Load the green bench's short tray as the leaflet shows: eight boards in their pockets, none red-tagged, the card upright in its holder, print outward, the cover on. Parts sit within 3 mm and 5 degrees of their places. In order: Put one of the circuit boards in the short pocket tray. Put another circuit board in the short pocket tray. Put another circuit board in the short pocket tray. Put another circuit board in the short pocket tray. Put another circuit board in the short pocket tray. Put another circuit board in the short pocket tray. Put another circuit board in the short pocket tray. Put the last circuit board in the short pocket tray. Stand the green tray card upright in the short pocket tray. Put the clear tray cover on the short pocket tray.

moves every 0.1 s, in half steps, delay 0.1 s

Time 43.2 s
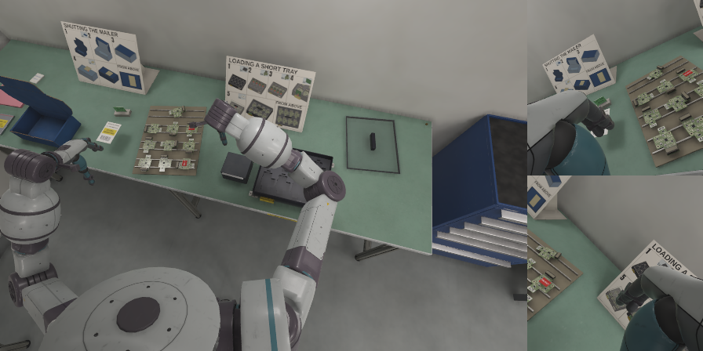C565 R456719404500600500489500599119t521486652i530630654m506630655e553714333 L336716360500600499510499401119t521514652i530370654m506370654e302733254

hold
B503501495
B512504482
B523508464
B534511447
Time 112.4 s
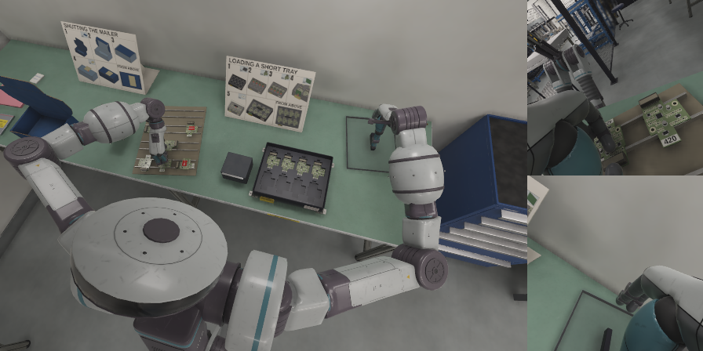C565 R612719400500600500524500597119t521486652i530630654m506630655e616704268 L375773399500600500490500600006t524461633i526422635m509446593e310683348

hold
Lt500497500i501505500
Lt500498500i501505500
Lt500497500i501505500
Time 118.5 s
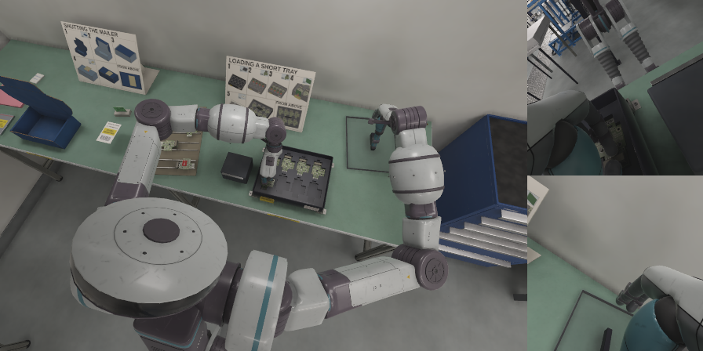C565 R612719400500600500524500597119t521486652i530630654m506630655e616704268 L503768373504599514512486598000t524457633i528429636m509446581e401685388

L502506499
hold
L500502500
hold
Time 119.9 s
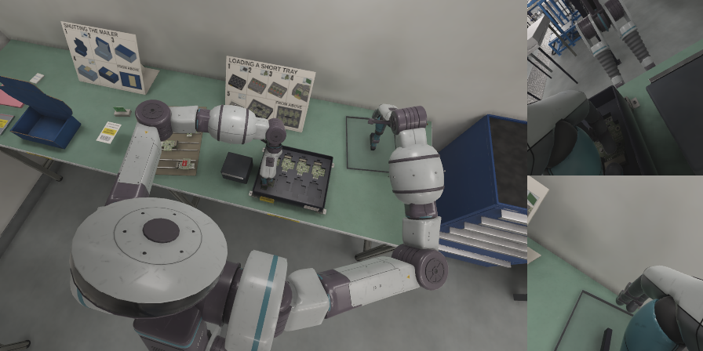C565 R612719400500600500524500597119t521486652i530630654m506630655e616704268 L503769373504599514512486598005t524461634i527424635m509446586e401686388

Lm499500504
hold
L500498500
Lm500500501
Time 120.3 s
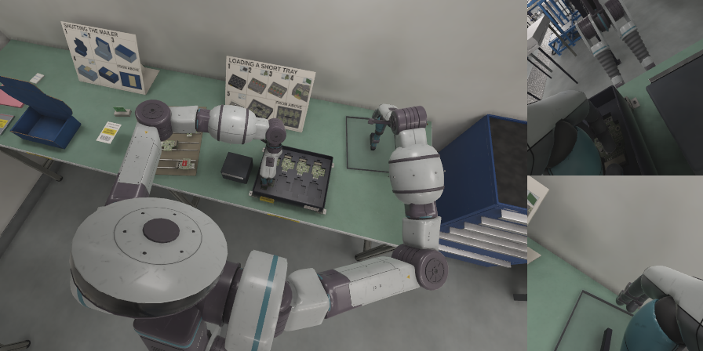C565 R612719400500600500524500597119t521486652i530630654m506630655e616704268 L503769373504599514512486598006t524461634i527423635m508446592e401686388

hold
hold
hold
L498486501500496500500e496486501
L498468501500492500500e488478502
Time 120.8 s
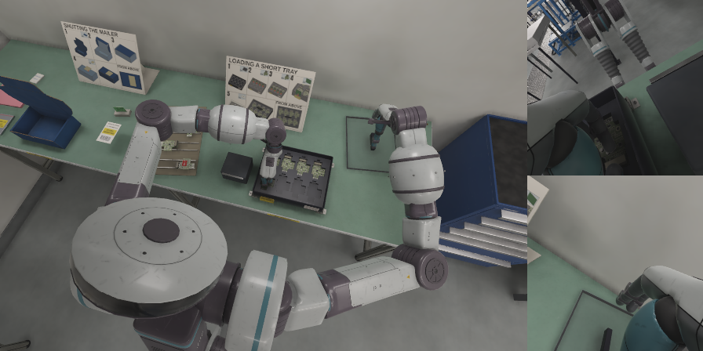C565 R612719400500600500524500597119t521486652i530630654m506630655e616704268 L503769373504599514512486598006t524461634i527423635m508446593e401686388

L495438504497484499500e475466503
L492414503497478499500e467458502
L486390507497472499500e453446500
L474386512496468499500e444446497
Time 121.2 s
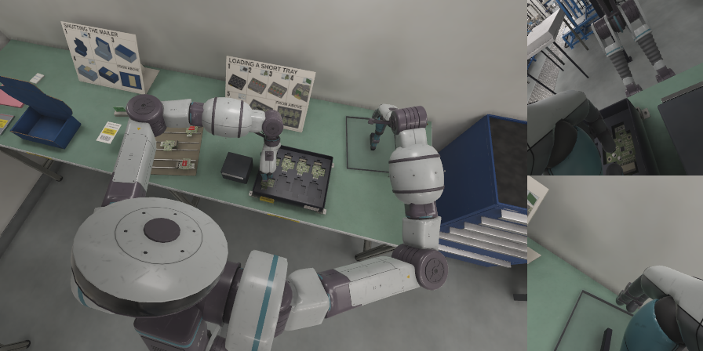C565 R612719400500600500524500597119t521486652i530630654m506630655e616704268 L502755374503599514500486599006t524461634i527423635m508446593e397680389

L452406520495466498500e421456493
L430432530495464498500e400470488
L404466541495464498500e380486480
L386486550496466499500e371498473
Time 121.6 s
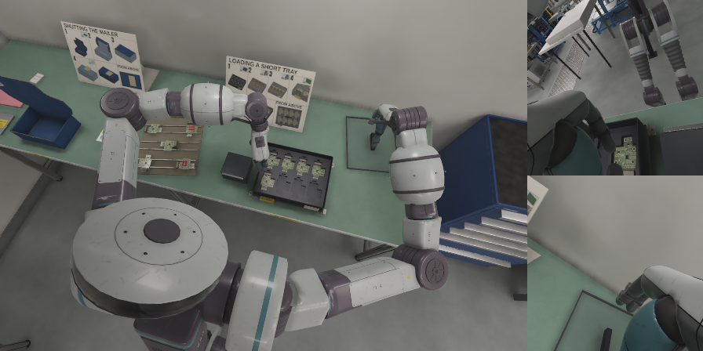C565 R612719400500600500524500597119t521486652i530630654m506630655e616704268 L491738378502599512476489597006t524461634i527423635m508446593e382670387

L376496556496466499500e363502463
L375500554496466499500e369504456
L376500556498464501500e375502450
L375500554498466501500e385504446
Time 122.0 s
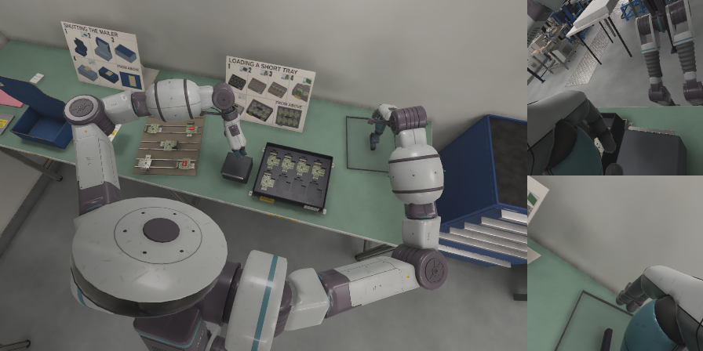C565 R612719400500600500524500597119t521486652i530630654m506630655e616704268 L466737389500600509454492588006t524461634i527423635m508446593e356670380

L375502554498466501500e389502441
L375500554498466501500e399502439
L375498554499464503500e410502439
L374502552497464503500e413506436
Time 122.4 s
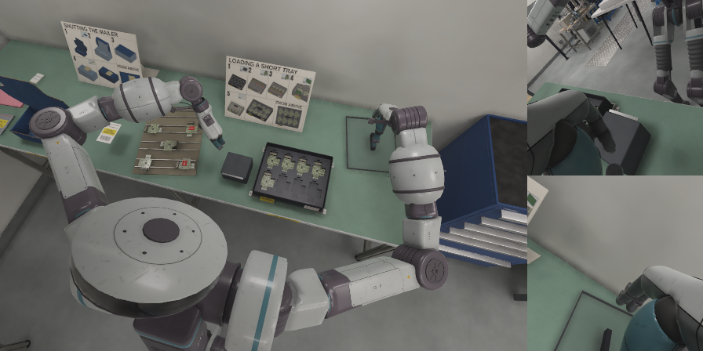C565 R612718400500600500524500597119t521486652i530630654m506630655e616704268 L441737400498600508434493575006t524461634i527423635m508446593e333671368

L377500554499466503500e424504438
L377500554501466502500e430502438
L375502554501466502500e437502440
L375500554499464503500e443508442
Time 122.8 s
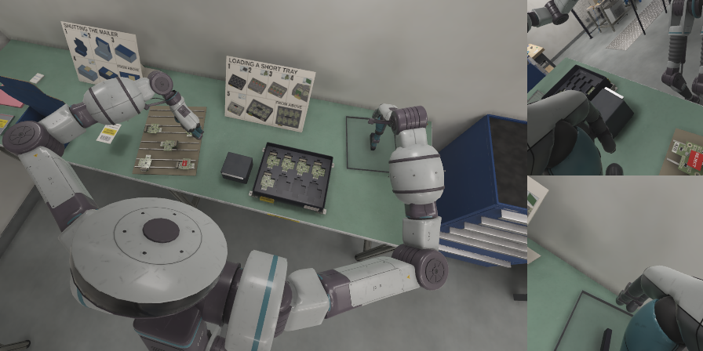C565 R612719400500600500524500597119t521486652i530630654m506630655e616704268 L416737410495600506418493557006t524461634i527423635m508446593e317672355

L376498556499464503500e450504446
L375502554499466503500e455502448
L376496556501466502500
L377500554501466504500
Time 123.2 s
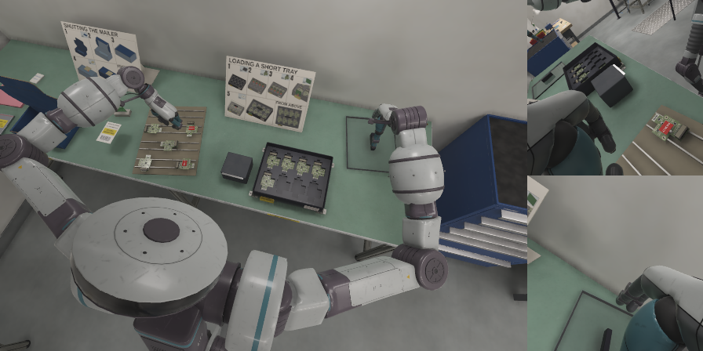C565 R612718400500600500524500597119t521486652i530630654m506630655e616704268 L390737421494600504407493535006t524461634i527423635m508446593e307673344

L377500554501464504500
L377500554501466504500e479500472
L381504552501466504500e482498475
L388508549501470504500e490500484
